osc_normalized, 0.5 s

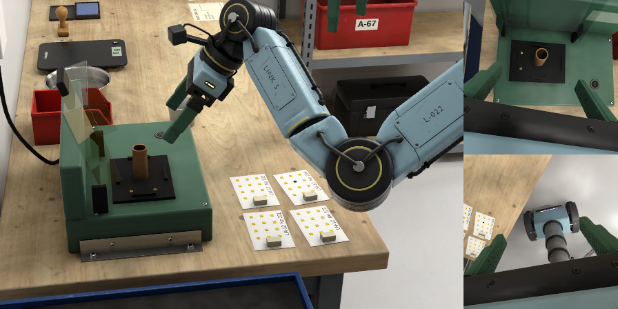R 421 23 253, 0 0 -100, 0 -100 0, 110. L 502 476 191, 46 35 -81, 59 -81 -1, 110. Camera -226 1359 789, 49 -71 -50, -82 -57 2

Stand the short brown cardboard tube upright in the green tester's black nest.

[0.000, 0.000, 0.000, 0.000, 0.000, 0.000, -1.00, -0.004, -0.009, 0.009, 0.000, 0.000, 0.000, -1.00]
